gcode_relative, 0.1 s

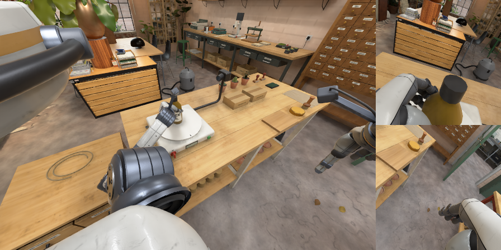R 492 40 1161, 0 0 -100, 100 0 0, 96, tips 15 -12 123, 21 106 124, 4 106 125, -13 107 122, -28 104 102. L 293 586 1041, 74 33 -59, 41 -91 0, 60, tips 16 -10 125, 21 -85 126, 4 -86 125, -13 -83 121, -27 -81 109. Camera 80 72 1450, 35 63 -70, 87 -49 0

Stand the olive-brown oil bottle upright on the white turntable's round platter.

T2 G91 G1 X-1.0 Y-0.7 Z0.0 A0.0 B0.0 C0.0 S96.0
T2 M100 (thumb) -0.8 13.8 -2.5
T2 M100 (index) 0.0 -10.6 -1.5
T2 M100 (middle) 0.0 -8.3 0.0
T2 M100 (ring) 0.0 -8.1 0.0
T2 M100 (little) 0.0 -7.9 -3.0
